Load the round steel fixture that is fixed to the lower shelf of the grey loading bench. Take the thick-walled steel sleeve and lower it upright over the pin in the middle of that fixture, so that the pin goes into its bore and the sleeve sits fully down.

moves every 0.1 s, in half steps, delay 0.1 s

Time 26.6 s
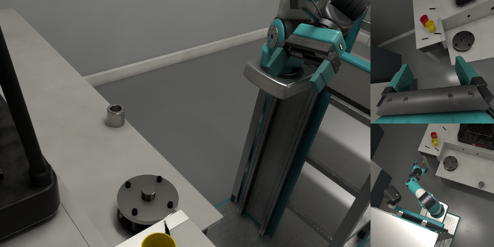C537 R561588408447562442440521577094e586516499

hold
R488506503500502500500
R469516505503506499500
R444530511503510499500
R422542518503516499500
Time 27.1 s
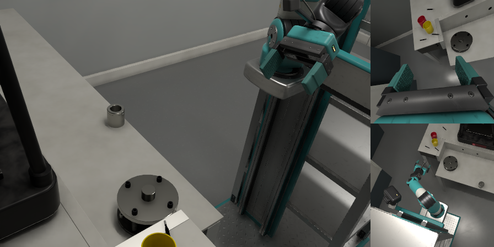C537 R555591409445563445443520580094e586516497

R408552525505518498500
R402556528505520498500
R401558534505520498500
R407558535505518498500
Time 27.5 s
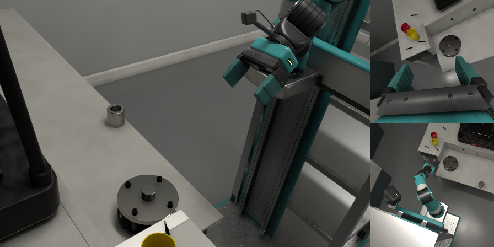C537 R535603415439565455455518587094e584517488

R408560540505520498500
R409562545505520498500
R414562549505520498500
R415564552505520498500
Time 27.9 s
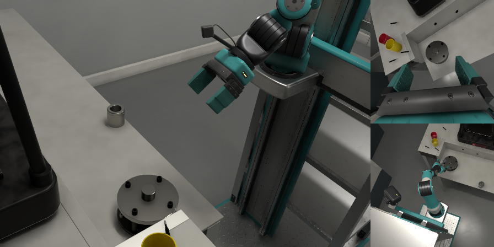C537 R516616424435568466468516594094e575520477

R418564556506520501500
R422564560506520501500
R427564565505520498500
R429564568505520498500
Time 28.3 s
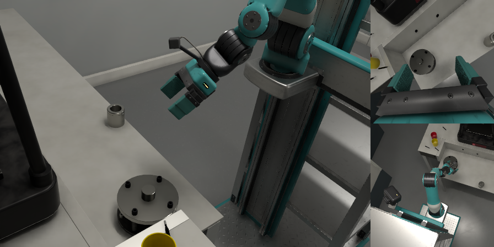C537 R499629436431570479482512598094e561526468

R435564571505518498500
R438564572505518498500
R440566578505520498500
R447564579505520498500
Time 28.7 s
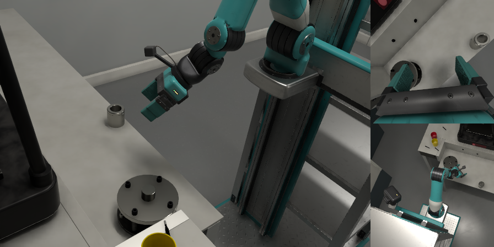C537 R485643452431571491496509600094e544535465

R448564584505520498500
R453564584507520499500
R457562584507518499500
R461564590505520498500
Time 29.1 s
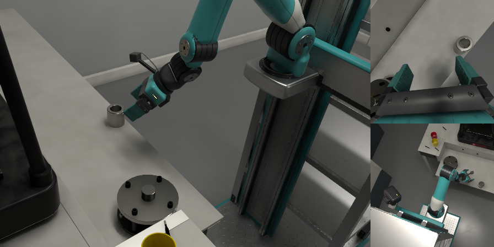C537 R475657470431572504510504599094e528546468

R465558590504520500500
R470556585504518500500
R475550575505514498500
R485534550503510499500
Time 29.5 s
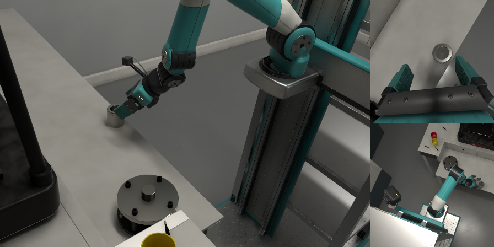C537 R469668486433573514522501598094e518555474

R493518528503506499500
R498506513
R499500502
hold
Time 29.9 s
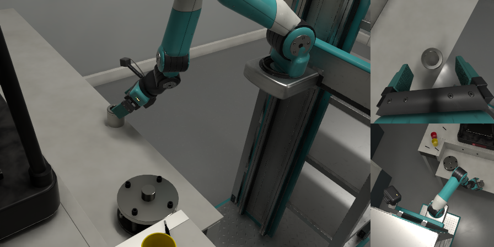C537 R467671491434573518526500597094e513560478

hold
R498502499
R491514500
R479528503
R468542507
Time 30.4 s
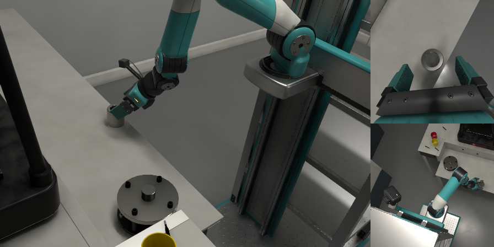C537 R465674491434573518526500597094e511562478

R463552509
R470546508
R480532506
R489516504
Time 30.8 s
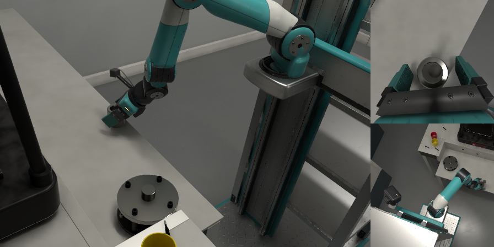C537 R459684493434573518526500597094e506572480

hold
hold
R501498498500500500460
R501500498500500500460
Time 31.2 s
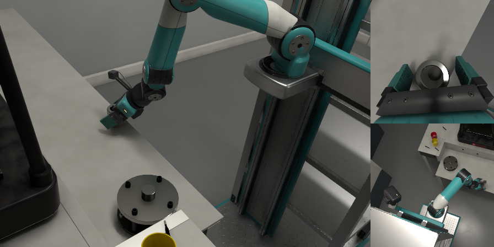C537 R458684493434573518526500597086e506572480

R500500500500500500460
R500500500500500500460
R500500500500500500490
R500500500500500500490
R500500500500500500490
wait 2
R503482493
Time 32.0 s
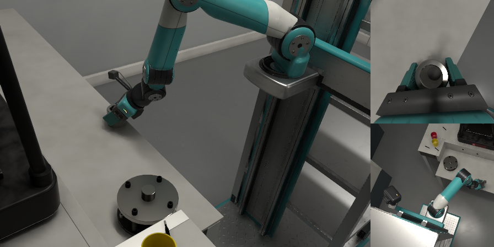C537 R458684493434573518526500597056e506572480

R506460483
R509430469499492502500
R514414458499484502500
R521408443499478502500
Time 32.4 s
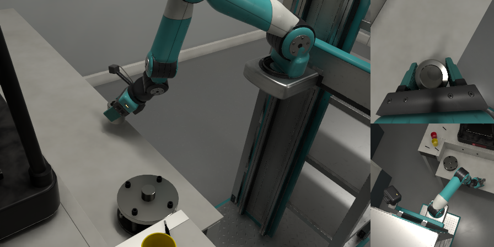C537 R460672487433573514520500598056e512561478

R524418432500478500500
R528428418500476500500
R531446408500476500500
R534462401500476500500
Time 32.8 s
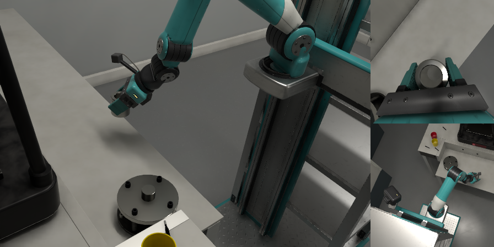C537 R466658471432573502503500600056e524548473

R537474396500476500500
R538486394500476500500
R540494395500476500500
R538498398500478500500
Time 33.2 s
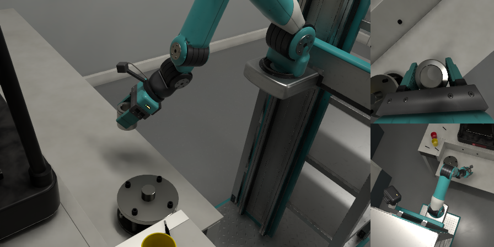C537 R473655452432573492488500599056e530546465

R540496395499478502500
R539496392499476502500
R539498397500476500500
R540496395498476499500
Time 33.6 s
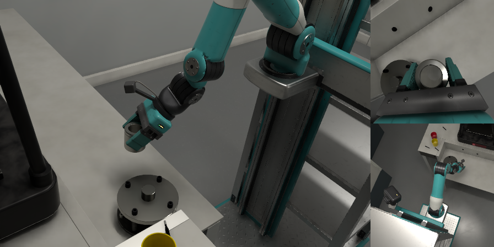C537 R482655427434573480470499595056e539547452

R540498395498478499500
R538502403500480500500
R535510410500482500500
R526512433500488500500
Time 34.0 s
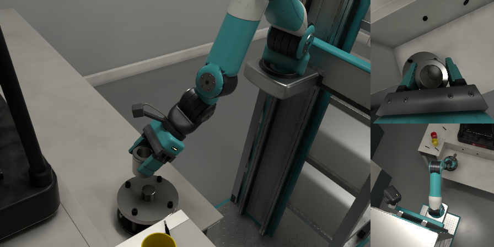C537 R489656408438573471457500590056e544549446

R517512460
R510504480
hold
hold
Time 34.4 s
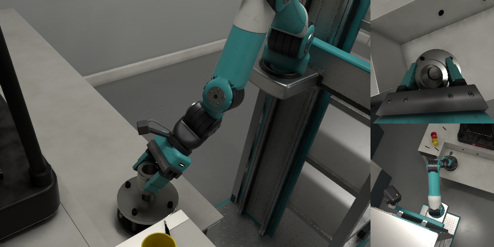C537 R492659400439573469454500589056e546553440

hold
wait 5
R502506501
R503514504
R502512501
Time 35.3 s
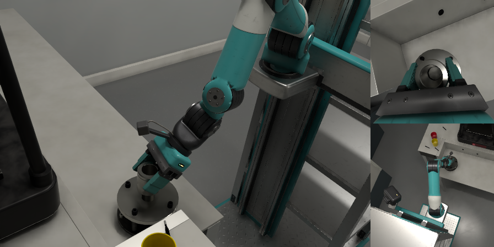C537 R492660400439573469454500589056e546554439

R502506501
hold
R502500501
hold
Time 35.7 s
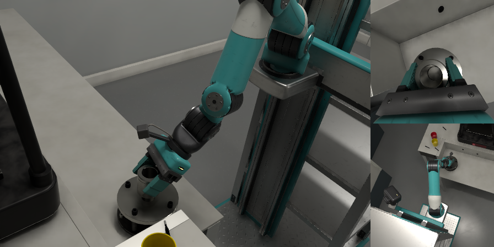C537 R492662400439573469454500589056e546555439

hold
hold
R501498503
R501500503
R502502501
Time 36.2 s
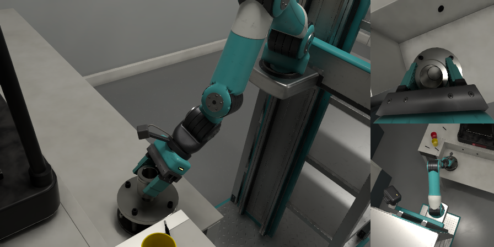C537 R492662401439573469454500589056e545556439

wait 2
R500496500
hold
R500498500
R502506501
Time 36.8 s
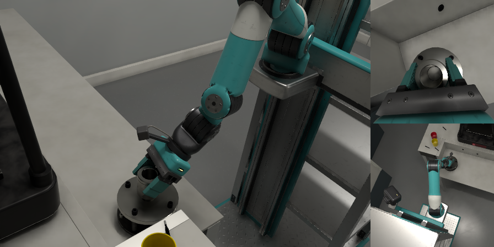C537 R492663400439573469454500589056e545556438

R502514501
R502518501
R502518501
R502514501
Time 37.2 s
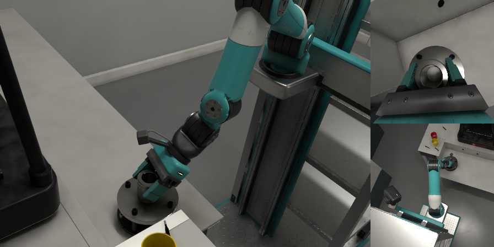C537 R492667400439573469454500589056e544559436

R500508500
R500502500
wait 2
R500504500500500500518
hold
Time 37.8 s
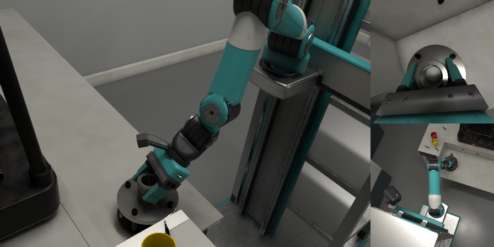C537 R492668400439573469454500589056e544560436

hold
hold
R505494503
R516482508
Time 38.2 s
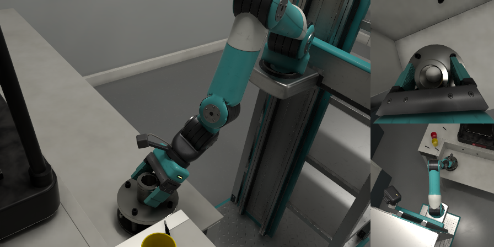C537 R492668400439573469454500589074e544561436

R529466514
R539450521
R542434523500500500520
R541424522
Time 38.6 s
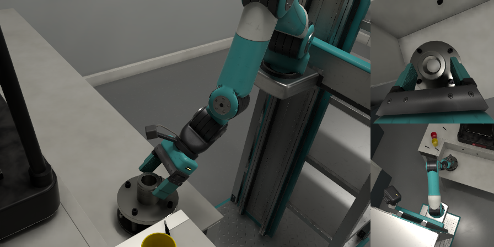C537 R497662403439573469454500589074e548554438

R535422519
R531424515
R522436510
R513456506
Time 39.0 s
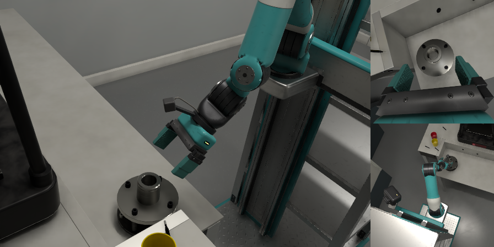C537 R506644408439573468454500589094e559537449

R507474503
R504488502
hold
hold
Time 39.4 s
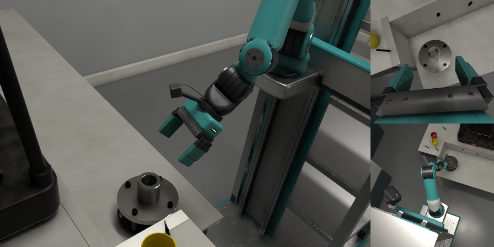C537 R507639408439573469454500589094e561535452

hold
hold
hold
hold
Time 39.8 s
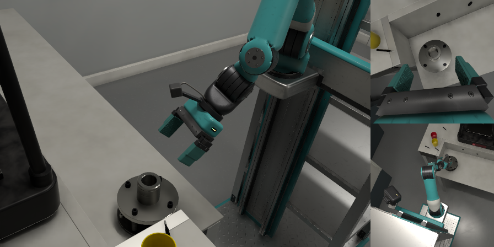C537 R507639408439573469454500589094e561535452

hold
hold
hold
hold
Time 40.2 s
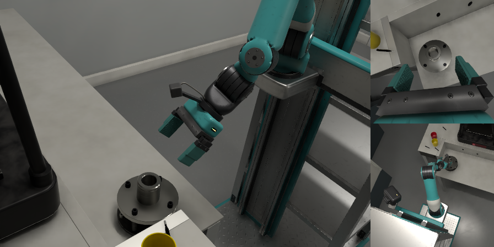C537 R507639408439573469454500589094e561535452

done
